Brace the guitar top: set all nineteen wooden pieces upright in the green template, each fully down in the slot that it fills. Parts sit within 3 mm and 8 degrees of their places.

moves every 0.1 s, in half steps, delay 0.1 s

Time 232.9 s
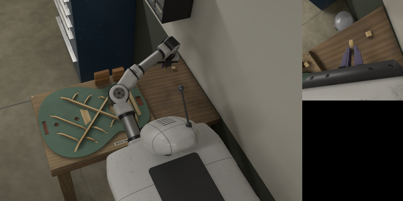C552 R538841575499595532600500501010e477805492

R451500424498536500500
R451502424498538498500
R453502426498538498500
R453502426500536500500
R453502424498536500500
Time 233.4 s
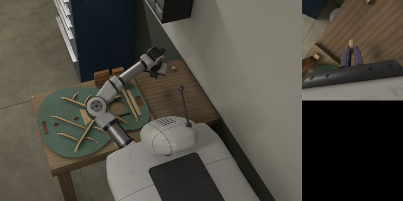C552 R526841557509595530596500471010e457810476

R453500424498536500500
R453502424498536500500
R453502424498538500500e453544438
R451502424498538500500
R451502422498536500500
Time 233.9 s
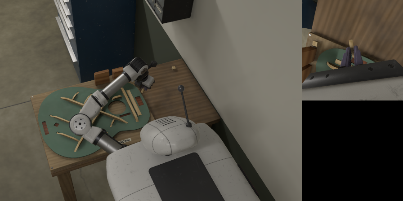C552 R513841536518595526581500441010e443819459

R453502422500536500500
R453500424500536500500
R453500424498536500500e479532435
R453500426498536500500e481514423
R459502434498532500500e487500425
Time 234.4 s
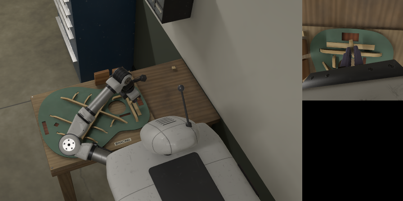C552 R500842516525595519557501418010e436828440

R464502444498528500500e493488432
R472510457498522500500e494500446
R481518469500514500500e496514464
R491522484
R496518494498502500500
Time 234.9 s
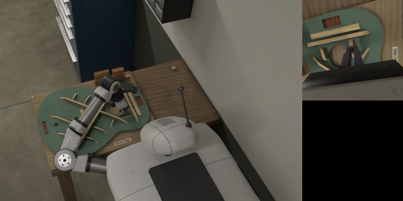C552 R492844504529595513540501408010e434829427

R500512498
R500506500
R500504502
R500504502
R500506500
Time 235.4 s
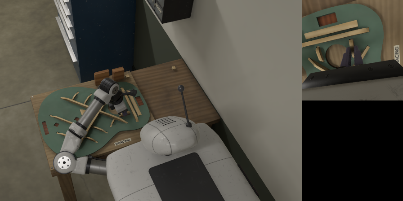C552 R492847504529595512539500408010e434830427

hold
R500502500
hold
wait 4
R500502500
hold
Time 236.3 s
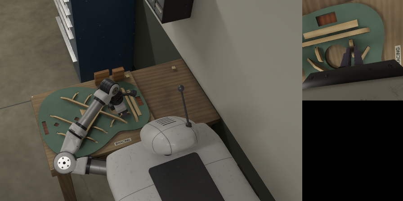C552 R492848504529595512539500408010e434831427

R500504500
hold
R500504500
hold
R500504500
R500506500
R500500500
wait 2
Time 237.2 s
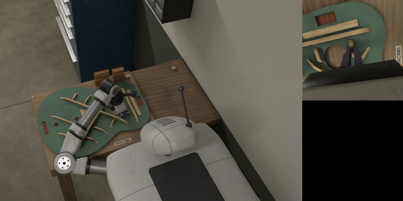C552 R492848504529595512539500408010e434831427

hold
hold
hold
hold
R502500500
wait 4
R500502500
hold
R500502500
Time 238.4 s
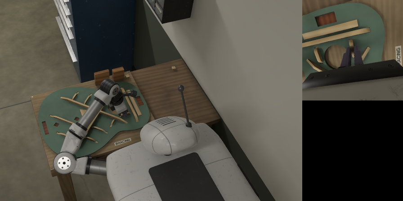C552 R492848504529595512539500408010e434831427

R500504500
hold
R500502500
R500502500
hold
